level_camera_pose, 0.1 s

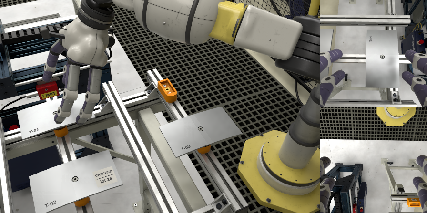R 223 547 1196, 0 100 0, 43 0 -90, 202, tips 29 -117 235, 29 116 235, -29 116 235, -29 -116 235. L -265 635 655, -44 88 -20, -40 1 92, 150, tips 29 88 235, 29 -88 234, -29 -88 235, -29 88 235. Camera 783, 1 72 69, 100 -1 0
R556637549500600500543500410202t500500500i500500500m500500500r500500500 L434659414456588480460501592150t500500500i500500500m500500500r500500500

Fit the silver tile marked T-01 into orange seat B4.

L425660415448583478460500591151t500501500r500501500
